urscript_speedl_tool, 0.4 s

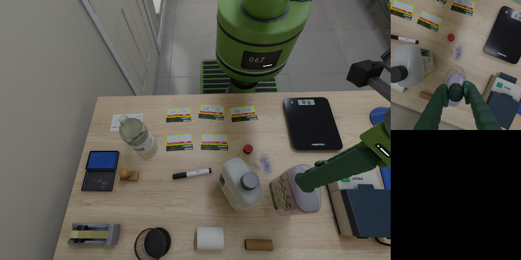R 228 421 88, 0 100 -1, 88 0 48, 32. Camera 681, -6 90 43, 100 6 0

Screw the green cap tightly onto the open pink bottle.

speedl(in_tool([0.000, -0.001, 0.001, 0.01, 0.01, 2.13]), a=5)
rq_move(255)
